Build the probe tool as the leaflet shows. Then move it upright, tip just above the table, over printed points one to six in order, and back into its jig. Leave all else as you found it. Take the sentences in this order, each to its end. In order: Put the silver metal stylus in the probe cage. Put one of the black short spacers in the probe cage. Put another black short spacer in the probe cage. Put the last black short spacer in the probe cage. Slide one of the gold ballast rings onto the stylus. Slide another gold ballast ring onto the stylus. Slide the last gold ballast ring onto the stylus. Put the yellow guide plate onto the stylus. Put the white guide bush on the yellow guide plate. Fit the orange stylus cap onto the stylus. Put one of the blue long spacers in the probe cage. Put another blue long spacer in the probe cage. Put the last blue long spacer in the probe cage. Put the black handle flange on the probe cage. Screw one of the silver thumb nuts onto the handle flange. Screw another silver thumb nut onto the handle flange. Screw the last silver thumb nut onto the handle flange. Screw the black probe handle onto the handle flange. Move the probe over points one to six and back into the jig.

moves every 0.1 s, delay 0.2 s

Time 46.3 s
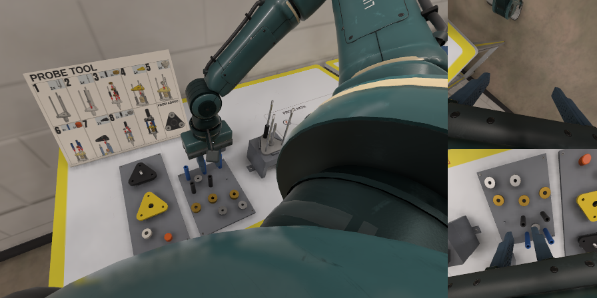C549 R490612333501600501410501457032e541503346 L393595209501600500454500411110e405534135 E455549

R499508501
hold
R500501500
R500500500
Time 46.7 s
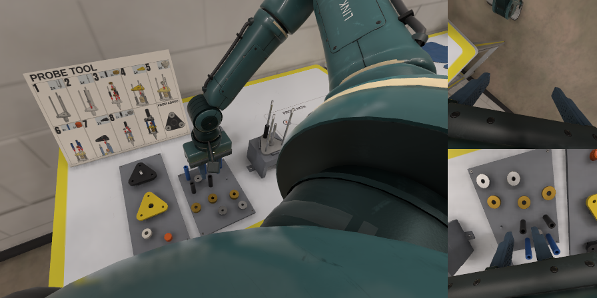C549 R490620334501600501410501457032e536507348 L393595209501600500454500411110e405534135 E455549

hold
R500501501
R500503501
R499506501
R498510501
